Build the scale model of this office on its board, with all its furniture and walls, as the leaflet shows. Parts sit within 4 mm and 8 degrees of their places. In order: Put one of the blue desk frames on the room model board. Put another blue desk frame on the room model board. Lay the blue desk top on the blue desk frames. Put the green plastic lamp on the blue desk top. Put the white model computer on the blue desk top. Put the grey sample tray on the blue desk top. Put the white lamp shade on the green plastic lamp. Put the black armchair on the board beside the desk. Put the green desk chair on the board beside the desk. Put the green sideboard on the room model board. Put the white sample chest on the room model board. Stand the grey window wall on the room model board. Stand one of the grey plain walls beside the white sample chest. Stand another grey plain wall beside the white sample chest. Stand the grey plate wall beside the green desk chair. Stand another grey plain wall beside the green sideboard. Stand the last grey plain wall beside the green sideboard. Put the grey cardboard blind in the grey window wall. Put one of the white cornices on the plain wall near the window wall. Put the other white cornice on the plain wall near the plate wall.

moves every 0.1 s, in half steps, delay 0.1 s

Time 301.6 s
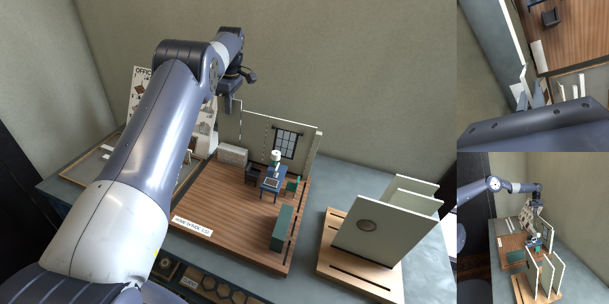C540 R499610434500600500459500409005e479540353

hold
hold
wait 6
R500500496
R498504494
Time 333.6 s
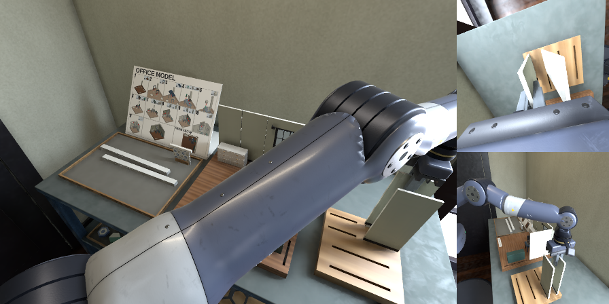C540 R607613351499600500458500409005e535540310

R479456506500504498500
R459470517500508500500
R444482522500510500500
R440490524500512500500
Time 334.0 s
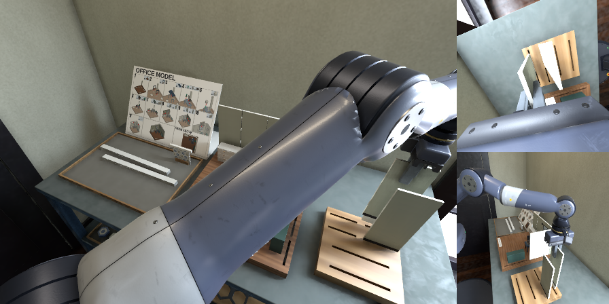C540 R598606355500600500452500412005e530529311

R438492523500514500500
R438494521500518500500
R449494512500524500500
R462496503500528500500
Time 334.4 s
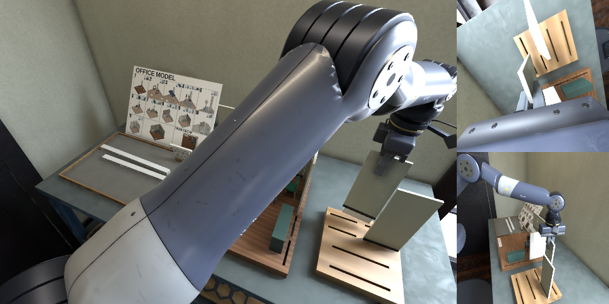C540 R588605359500600500441500419005e522519313

R468498498500530502500
R470498494500532502500
R472498494500532500500
R472498496500530500500
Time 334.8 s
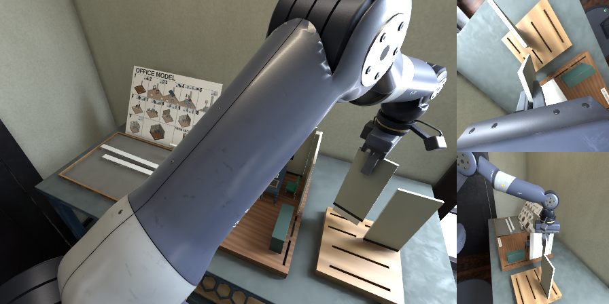C540 R581606359499600500422499438005e519515312

R470498496500530500500
R470496496500532500500
R468496496500532500500
R470496496500530500500
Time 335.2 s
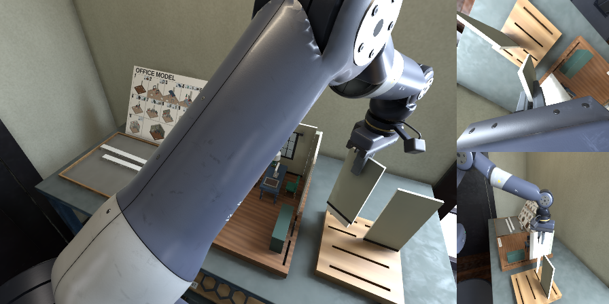C540 R574605358499600500409499459005e515510311

R472496496500530500500
R472498496500530500500
R470498496500532500500
R471500492500532500500
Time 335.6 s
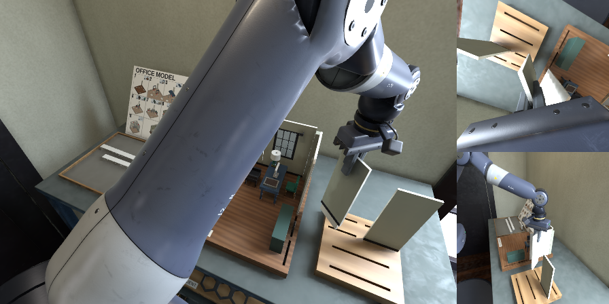C540 R569605358499600500402500479005e511506311

R469502488500530500500
R469502488500530500500
R467500489500532500500
R467498491500532500500
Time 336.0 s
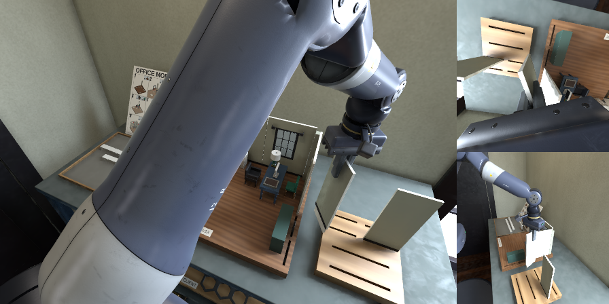C540 R562606356500600500400500503005e508502309

R467498489500530500500
R469500488500530500500
R469500488500532500500
R469500490500530500500
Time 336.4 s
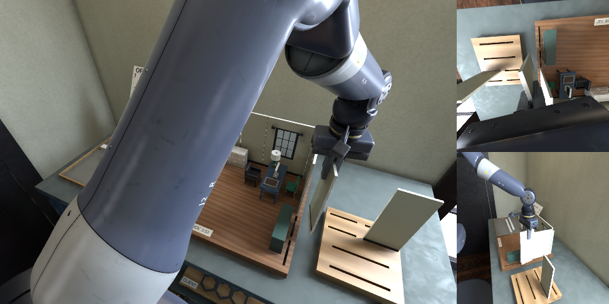C540 R555606354500600500404500526005e504498308

R466504495500526500500
R466510501500520500500
R473514506500512500500
R481514509
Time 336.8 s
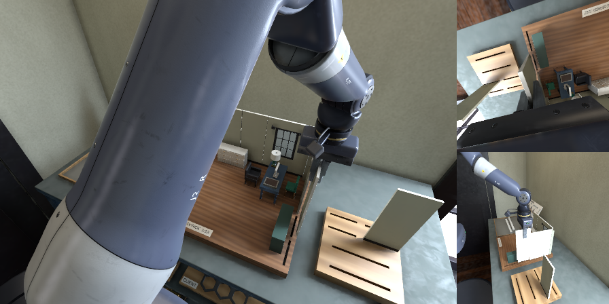C540 R548608355500600500409500541005e501497308

R490508505
hold
hold
hold
hold
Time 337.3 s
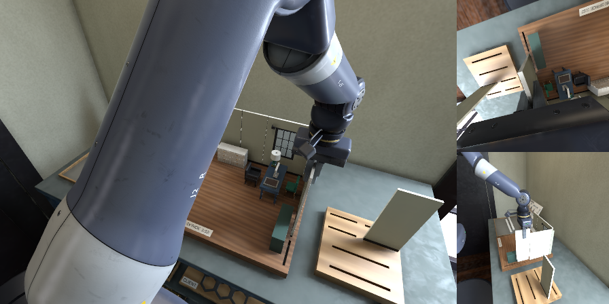C540 R547609355500600500409500541005e501497309

R500498498
hold
hold
R500498498
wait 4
R498508500
R498516500502500500500
R498512500
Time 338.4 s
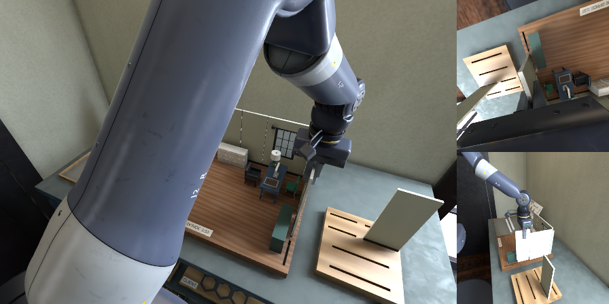C540 R547611355500600501409500541005e501498309

hold
hold
hold
R500500498
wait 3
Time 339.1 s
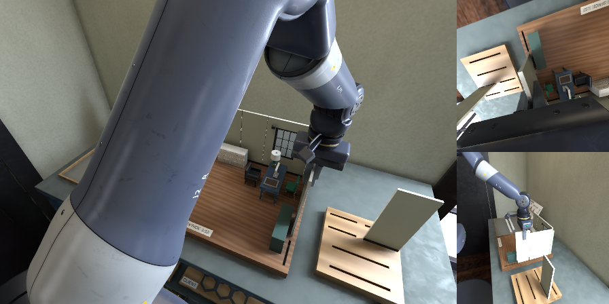C540 R547612355500600501409499541005e501498309

R500498498
R502498498
R502500498
R500504498
R500506498
R500508496
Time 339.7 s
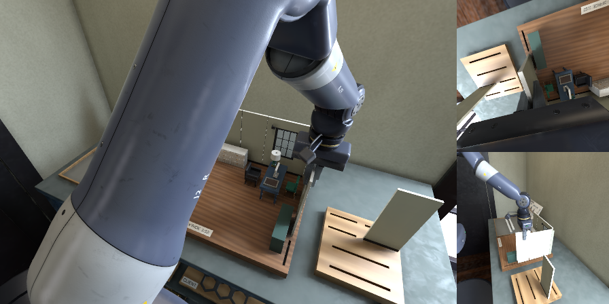C540 R548612355500600501409499541005e502499310

R500506496
R500506496498500498500
R500506498
R500506496
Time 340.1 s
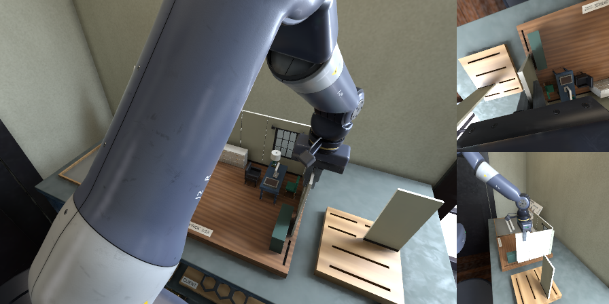C540 R548614355500600502409499541005e503499310

hold
hold
R500500498
hold
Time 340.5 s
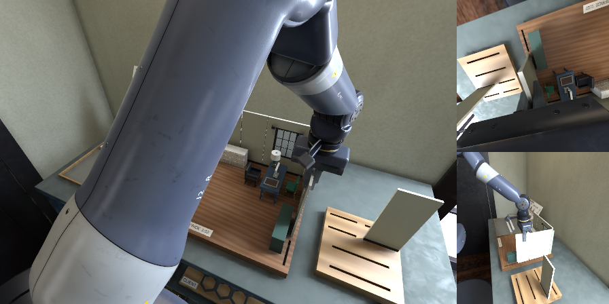C540 R548615355500600501409499541005e503499310

hold
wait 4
R500502498
R498504498
R496506498
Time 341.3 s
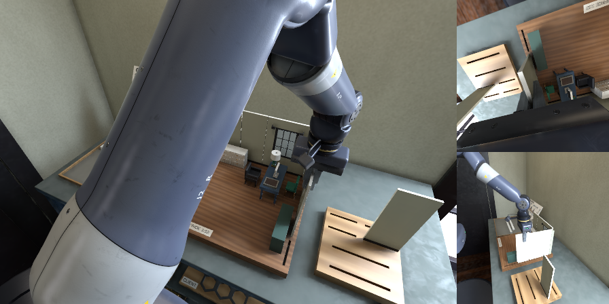C540 R548615355500600501409499541005e503500310

R496508500
R498510500
R500508498
R500506498
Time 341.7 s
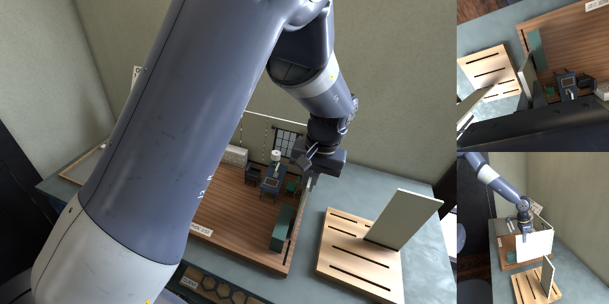C540 R547617355500600501409500541005e503501311

R500504498
R500502498
R498502498
hold
hold
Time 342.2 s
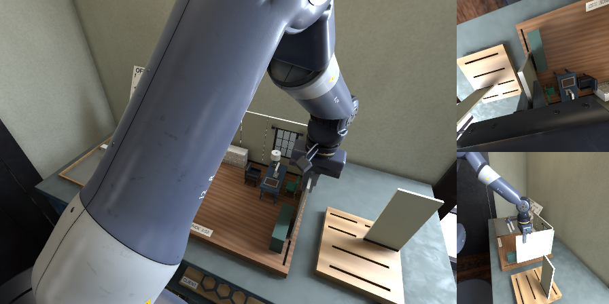C540 R547618355500600501409500541005e504501312

hold
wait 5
R500502498500500500521
R498500498
hold
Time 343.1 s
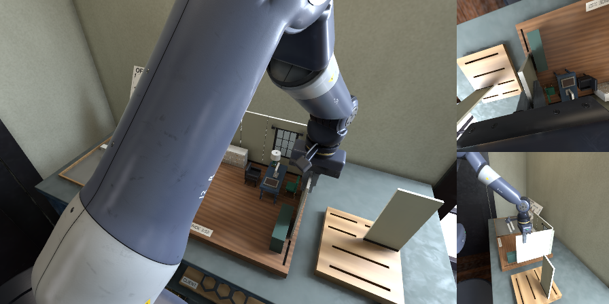C540 R547618355500600501409500541015e504501312

R500498498
R500498498
hold
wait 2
R500482498
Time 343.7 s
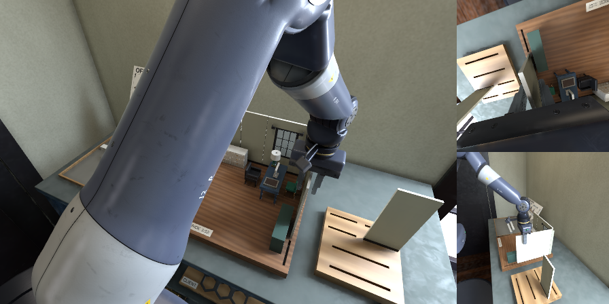C540 R547618355500600500409500541026e504501312

R500462498500500500504
R498440500
R500428500500498500500
R512434497500488500500
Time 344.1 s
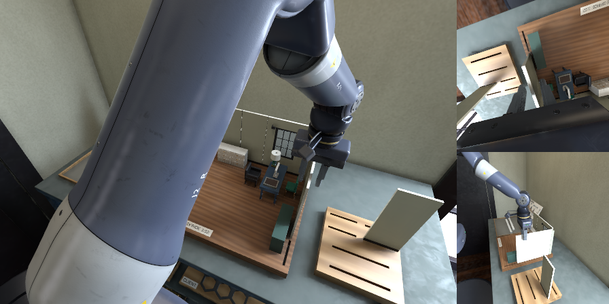C540 R547606356500600501409500541030e499496308

R529452490500478500500
R541474489500472502500
R545488487500466502500
R545498487500462500500
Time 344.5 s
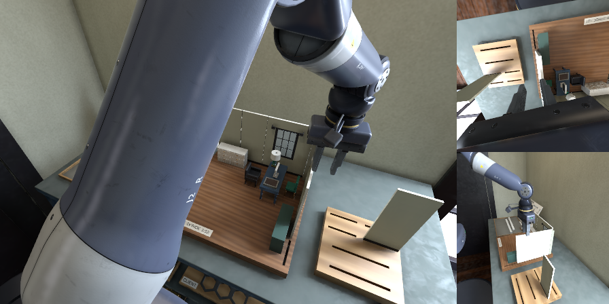C540 R555599353499600501402499521030e502496305

R545500487500462498500
R545502489500464498500
R545502487500464500500
R545500487500464500500
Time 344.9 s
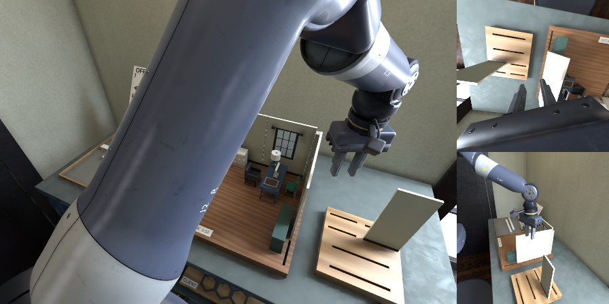C540 R565600351500600501400500492030e507500305

R545498485500464500500
R543500483500462500500
R543502485500462498500
R541500487500464498500
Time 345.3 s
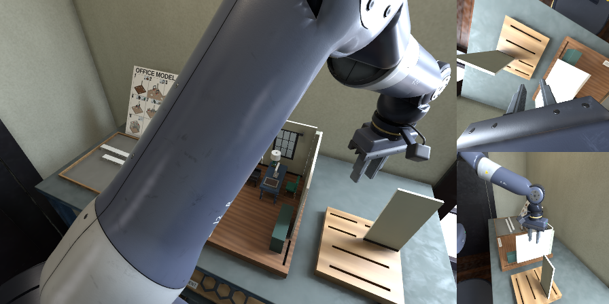C540 R575600348500600500407500464030e513504305

R543498485500464500500
R545498483500464500500
R545498485500464498500
R545498485500464498500
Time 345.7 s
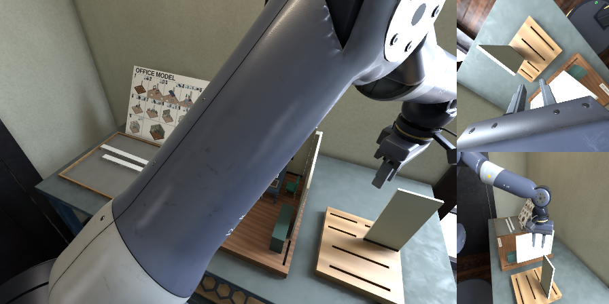C540 R587600344500600500423500437030e519509304

R547496487500462500500
R547496483500462500500
R545498483500464500500
R541498485500466498500
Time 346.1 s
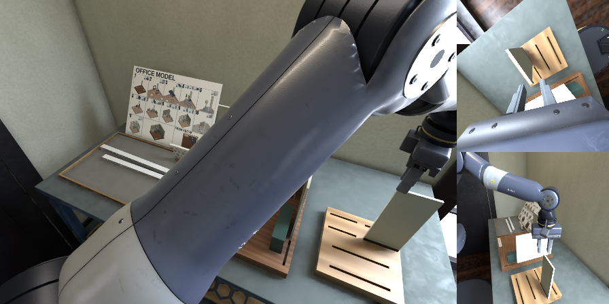C540 R596599341500600500441500419030e525515303

R535500489500470498500
R525498492500478500500
R517498493500484500500
hold
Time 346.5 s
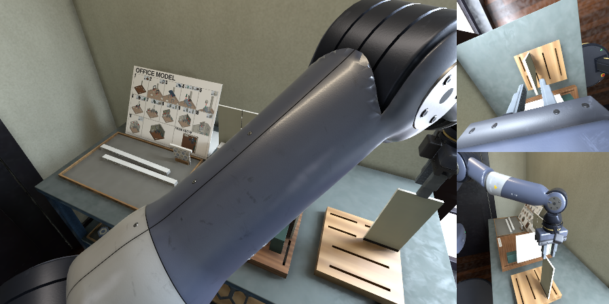C540 R602600339500600500457500410030e529520303

R500498498
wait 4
R496498500
hold
hold
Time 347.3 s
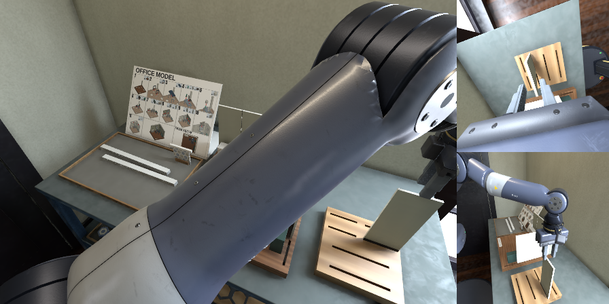C540 R602600339500600500457500410030e529520303

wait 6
R498512500500498500492
R498526502
R498542500
R498548498
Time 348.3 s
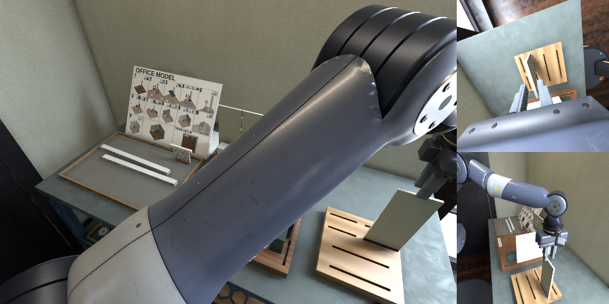C540 R602604340500600500458500409022e530522303

R498552498
R498550500
R498542502
R498530502
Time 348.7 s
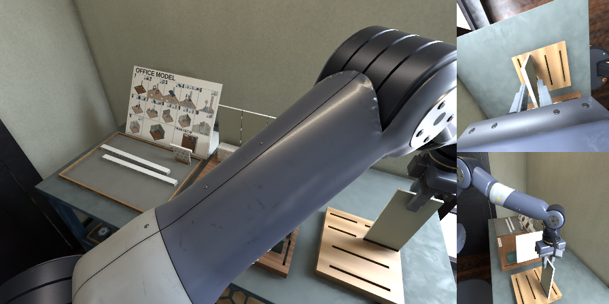C540 R602615340500600500458500409022e532527304

R498516500
hold
hold
hold
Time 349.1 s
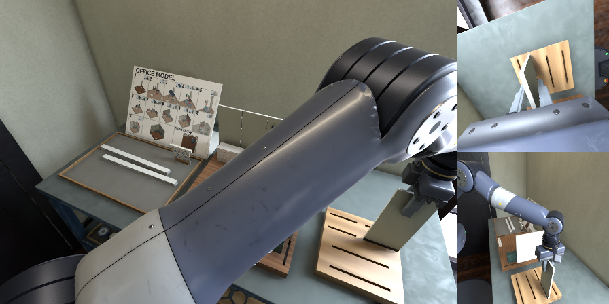C540 R602618340500600500458500409022e533528305

hold
R498498500
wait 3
R498498498500500500492
hold
R498496496
hold
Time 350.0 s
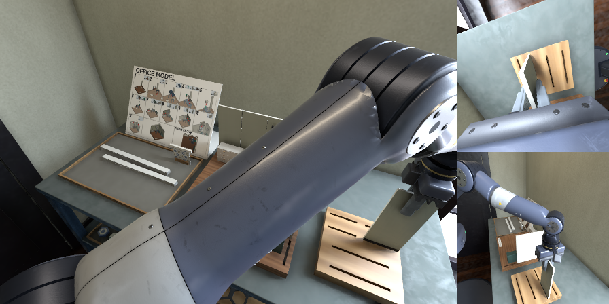C540 R602618340500600500458500409014e533527305

R498498498500500498486
hold
R498498500500500500500
hold
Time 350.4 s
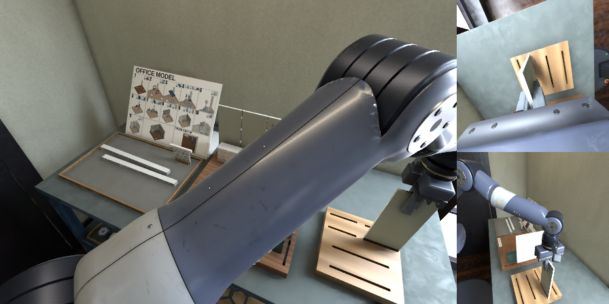C540 R602618340500600500458500409005e532527305

hold
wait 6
R498486500
R498472500
R498458500
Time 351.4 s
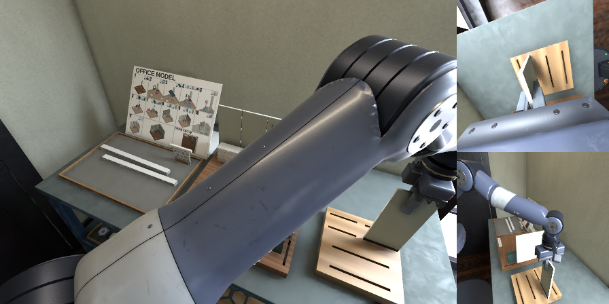C540 R602617340500600500458500409005e532526305

R494452500
R480456501500510500500
R464466499500520500500
R452480498500526500500
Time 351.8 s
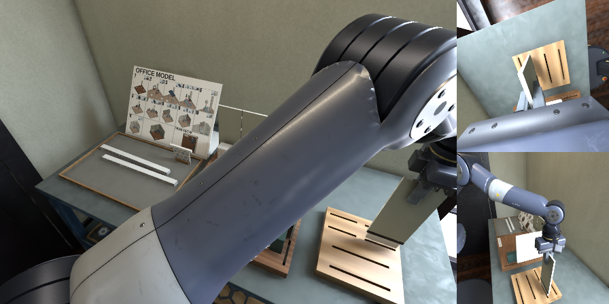C540 R600608340500600500453500412005e528519304

R444492496498528500500
R444496498498530500500
R450496498500530500500
R456496495500530500500
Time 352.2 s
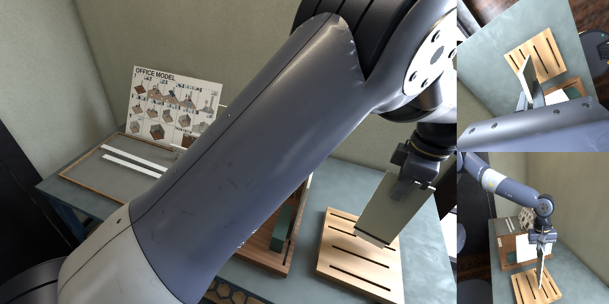C540 R588606340501600499435500424005e521510303

R458498493500530500500
R459498491500530500500
R459498491500530500500
R458498493500530500500
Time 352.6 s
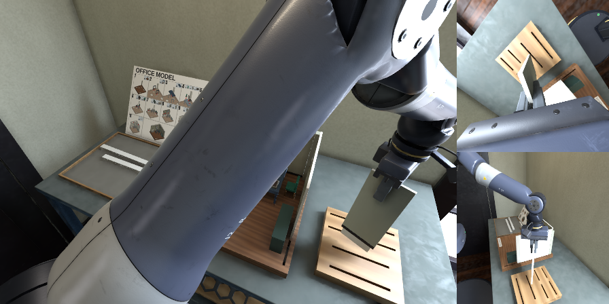C540 R578606339500600499418500443005e515504302

R460498495500530500500
R462498493500530500500
R463498491500530500500
R463496489500530500500
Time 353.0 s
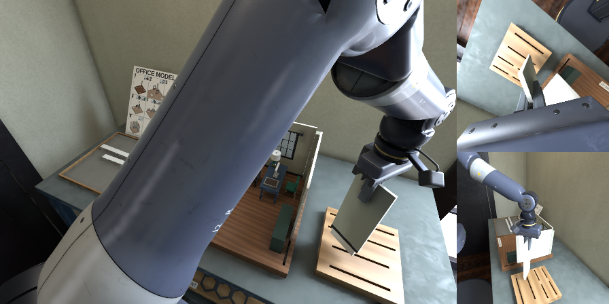C540 R571606338500600499408500461005e511500301

R461496489500530500500
R461498491500530502500
R463500491500530502500
R461502491500530500500
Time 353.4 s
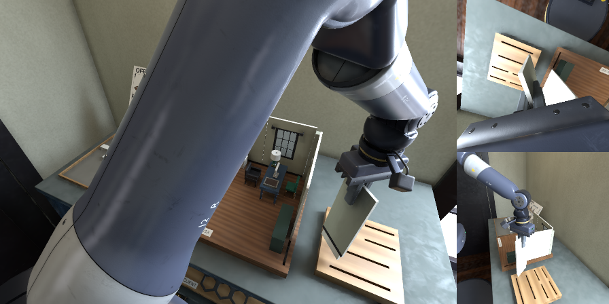C540 R562606336500600499401499484005e506496299

R459500491500530500500
R459500489500530500500
R461502489500530500500
R461504489500530500500
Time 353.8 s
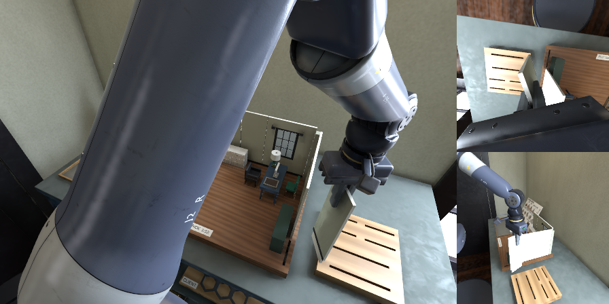C540 R554606334500600499400500507005e501492297

R463502491500530500500
R463502489500530500500
R463502489500530500500
R462506493500524502500
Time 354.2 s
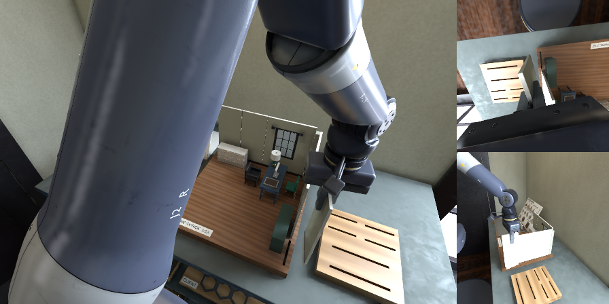C540 R544607332500600499406500533005e497489296

R464512501500518500500
R471516508500510500500
R479516510
R489510507
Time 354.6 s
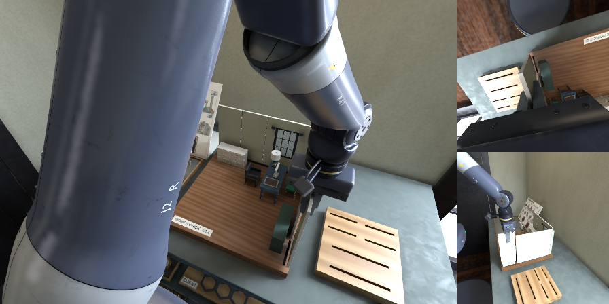C540 R539610333499600499409500541005e495489297

hold
hold
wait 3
R502500500
hold
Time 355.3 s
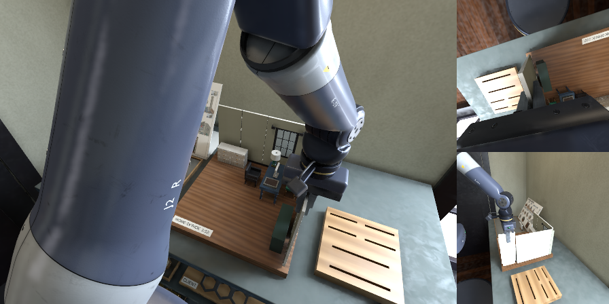C540 R538611334499600499409500541005e495489298

hold
hold
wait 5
R500502502
R500504504502502498500
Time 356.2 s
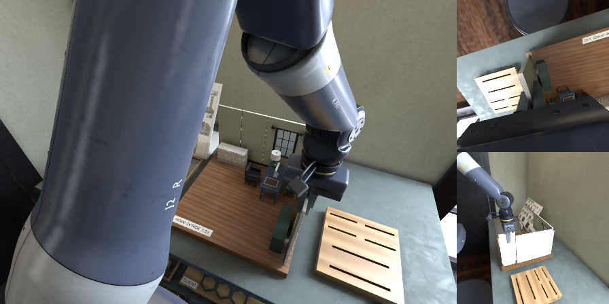C540 R538611334499600499409500541005e496489298

hold
R500500500
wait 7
R498500500
R498502500500498500500
